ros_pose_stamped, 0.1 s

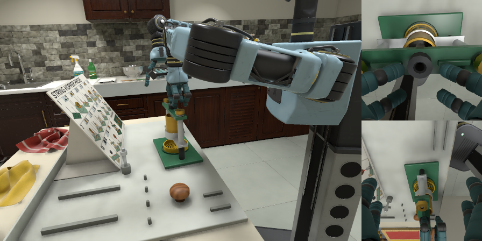R 527 -71 241, -10 24 -97, -92 -38 0, 112, tips 18 -66 131, 19 66 131, -19 66 131, -19 -66 131. L 438 78 180, 0 0 -100, 42 -91 0, 37, tips 19 27 111, 19 -27 111, -19 -27 111, -19 27 111. Base. Camera 295 754 377, 19 -92 -34, -98 -18 -4
right_pose: {position: {x: 0.5275, y: -0.0709, z: 0.2407}, orientation: {x: -0.825, y: 0.550, z: 0.108, w: 0.073}}
right_gripper: {position: 0.1117}
right_thumb: {thumb_x: 0.0181, thumb_y: -0.0663, thumb_z: 0.1311}
right_index: {index_x: 0.0186, index_y: 0.0659, index_z: 0.1310}
right_middle: {middle_x: -0.0186, middle_y: 0.0660, middle_z: 0.1309}
right_ring: {ring_x: -0.0186, ring_y: -0.0660, ring_z: 0.1308}
left_pose: {position: {x: 0.4379, y: 0.0785, z: 0.1805}, orientation: {x: -0.977, y: -0.213, z: 0.000, w: 0.001}}
left_gripper: {position: 0.0373}
left_thumb: {thumb_x: 0.0186, thumb_y: 0.0269, thumb_z: 0.1112}
left_index: {index_x: 0.0186, index_y: -0.0266, index_z: 0.1111}
left_middle: {middle_x: -0.0186, middle_y: -0.0269, middle_z: 0.1113}
left_ring: {ring_x: -0.0186, ring_y: 0.0269, ring_z: 0.1114}
base: {forward: 0.0000, left: 0.0000, turn_left: 0.000}

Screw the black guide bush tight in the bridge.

right_pose: {position: {x: 0.5275, y: -0.0707, z: 0.2408}, orientation: {x: -0.825, y: 0.550, z: 0.108, w: 0.073}}
right_thumb: {thumb_x: 0.0181, thumb_y: -0.0662, thumb_z: 0.1311}
right_index: {index_x: 0.0186, index_y: 0.0658, index_z: 0.1310}
right_middle: {middle_x: -0.0186, middle_y: 0.0656, middle_z: 0.1310}
right_ring: {ring_x: -0.0186, ring_y: -0.0656, ring_z: 0.1309}
left_pose: {position: {x: 0.4430, y: 0.0721, z: 0.1803}, orientation: {x: -0.906, y: -0.423, z: 0.001, w: 0.002}}
left_thumb: {thumb_x: 0.0186, thumb_y: 0.0271, thumb_z: 0.1113}
left_index: {index_x: 0.0186, index_y: -0.0271, index_z: 0.1113}
left_middle: {middle_x: -0.0186, middle_y: -0.0271, middle_z: 0.1116}
left_ring: {ring_x: -0.0186, ring_y: 0.0270, ring_z: 0.1116}
